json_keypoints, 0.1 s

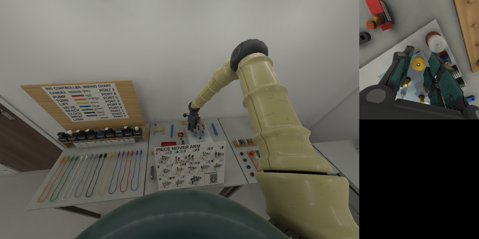R 798 -176 71, 0 0 -100, 73 -68 0, 31. Base. Head -5 45. Camera 132 -8 852, 70 -6 -71, -9 -100 0
{"arm": {"points": [798.5, -174.9, 190.9, 779.5, -158.2, 70.9, 816.4, -192.9, 70.9]}, "base": [0.0, 0.0, 0.000], "head": [-0.089, 0.785]}

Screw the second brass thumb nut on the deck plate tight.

{"arm": {"points": [797.7, -175.0, 190.4, 783.7, -162.9, 70.4, 810.5, -188.1, 70.4]}}
